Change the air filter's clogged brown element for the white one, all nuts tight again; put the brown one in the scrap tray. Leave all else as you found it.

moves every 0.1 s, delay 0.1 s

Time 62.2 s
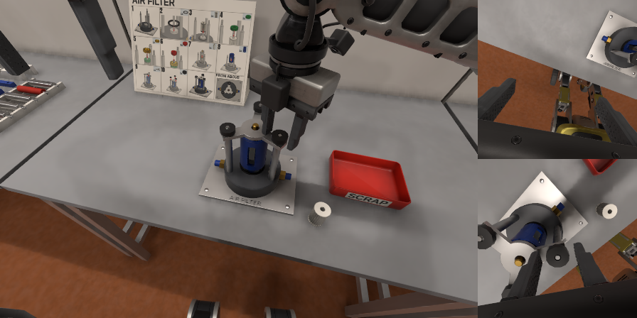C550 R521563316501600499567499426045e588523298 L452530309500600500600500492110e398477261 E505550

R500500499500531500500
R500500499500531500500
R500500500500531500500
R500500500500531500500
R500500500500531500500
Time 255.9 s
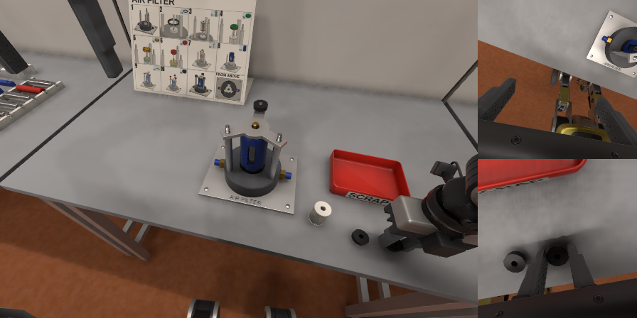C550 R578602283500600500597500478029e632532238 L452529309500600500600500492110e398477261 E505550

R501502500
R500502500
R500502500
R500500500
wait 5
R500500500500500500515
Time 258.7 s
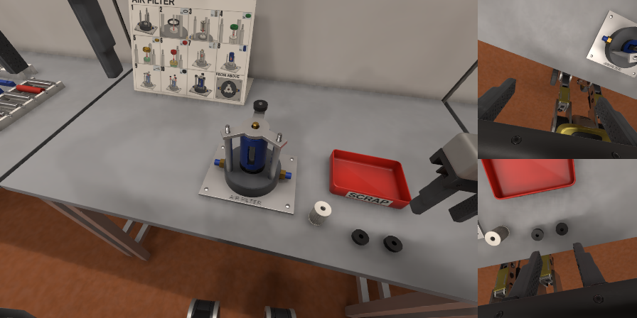C550 R576569285500600500597500478044e632527242 L452529309500600500600500492110e398477261 E505550

R473468521
R469475525
R466482529
R465487531e472486544
R465492531
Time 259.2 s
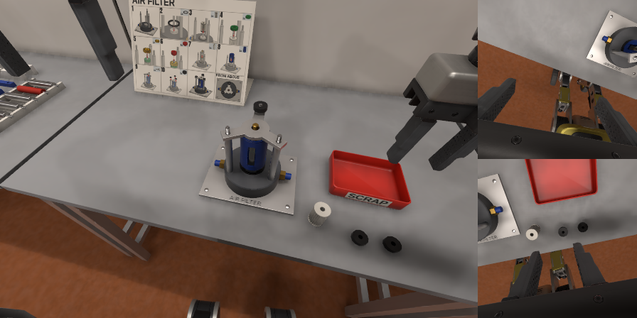C550 R561553297500600500597500478044e623520266 L452530309500600500600500492110e398478261 E505550

R463496531e469482534
R462499532
R463500533
R463501533e463493528
R464500533
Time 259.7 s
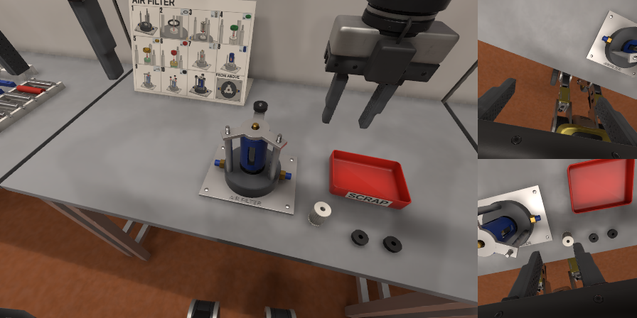C550 R543551312500600500597500478044e605512285 L452530309500600500600500492110e398477261 E505550

R464499533501500500500
R464500533
R465502532
R469506529
R475511523
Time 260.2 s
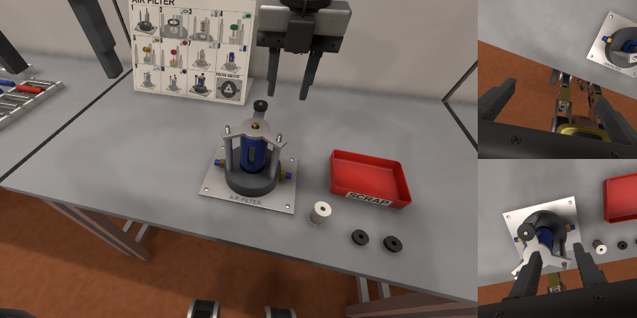C550 R522550332500600499597499478044e583509297 L452529309500600500600500492110e398477261 E505550

R484519515
R492524508
R498523504
R501519501
R501511500
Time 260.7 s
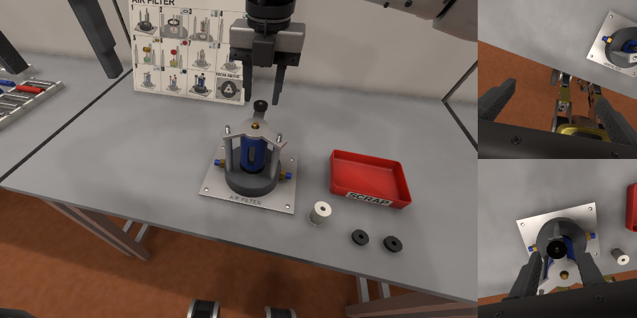C550 R514560339500600500597500478044e574514301 L452529309500600500600500492110e398477261 E505550

hold
hold
R499501500500500500493
R499502500
hold
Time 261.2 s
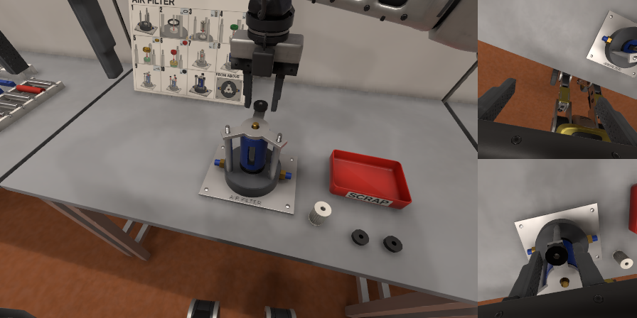C550 R514563339500600500597500478037e575516301 L452529309500600500600500492110e398477261 E505550

hold
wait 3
R500500500500500500496
hold
R500500500500500500496
hold
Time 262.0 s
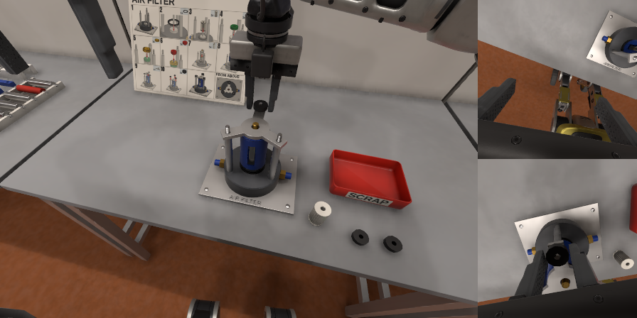C550 R514563339500600500597500478033e575516301 L452529309500600500600500492110e398477261 E505550

R500500500500500500496
hold
R500500500500500500496
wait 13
R499500500500497500500
R499500500500491500500
R500500500500486500500
R500500500500484500500
